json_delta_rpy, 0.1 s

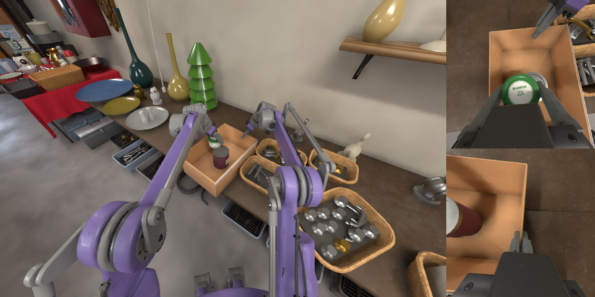R 675 -241 964, 31 27 -91, 66 -75 0, 4. L 602 -66 1032, 31 -34 -89, -75 -67 0, 71. Camera 38 -13 1558, 68 -11 -72, -16 -99 0

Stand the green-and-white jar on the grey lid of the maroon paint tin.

{"right": {"grip": 0.00}, "left": {"position": {"x": -2.7, "y": -5.4, "z": -9.9}, "grip": 0.76}}
